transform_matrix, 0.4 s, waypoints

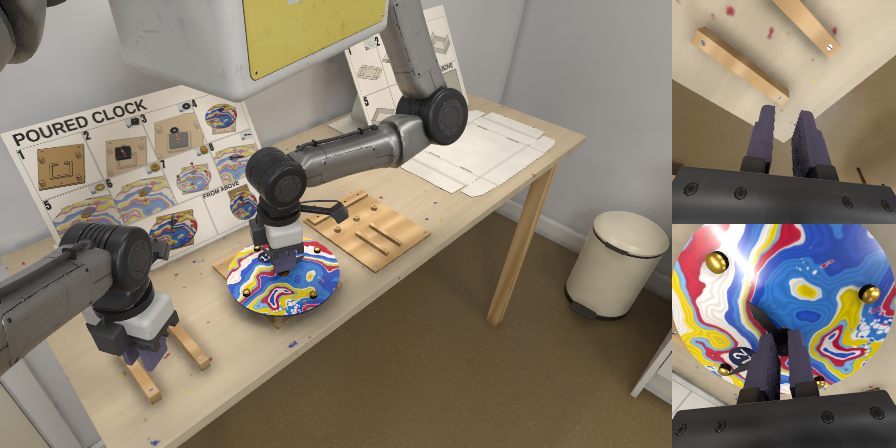R 5 0 59, 0 0 -100, -81 58 0, 12. L 19 271 95, 0 0 -100, -96 -29 0, 20. Base. Camera -399 448 624, 43 -65 -63, -83 -56 1
right matrix: -0.585 -0.811 0.000 0.005 -0.811 0.585 -0.003 0.000 0.002 -0.001 -1.000 0.059; gripper: 0.012
left matrix: 0.293 -0.956 0.000 0.019 -0.956 -0.293 -0.001 0.271 0.001 0.000 -1.000 0.095; gripper: 0.020
base: 0.000 0.000 0.000

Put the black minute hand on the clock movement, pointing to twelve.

right matrix: -0.585 -0.811 0.001 0.005 -0.811 0.585 -0.003 0.000 0.002 -0.002 -1.000 0.059; gripper: 0.027
